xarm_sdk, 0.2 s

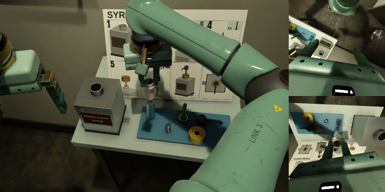R 506 -272 194, 0 0 -100, 0 100 0, 25. L 347 -39 337, 0 0 -100, 0 100 0, 110. Camera 74 -244 696, 61 -2 -79, -10 -99 -6
right.set_servo_cartesian([506.3, -272.2, 194.3, 179.8, -0.1, -180.0])
right.set_gripper_position(197)
left.set_servo_cartesian([346.7, -38.7, 337.0, 180.0, -0.1, -180.0])
left.set_gripper_position(850)

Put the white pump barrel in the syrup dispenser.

right.set_servo_cartesian([505.5, -272.2, 217.7, 179.9, -0.1, -180.0])
right.set_gripper_position(2)
left.set_servo_cartesian([346.4, -38.8, 337.1, 180.0, -0.1, -180.0])
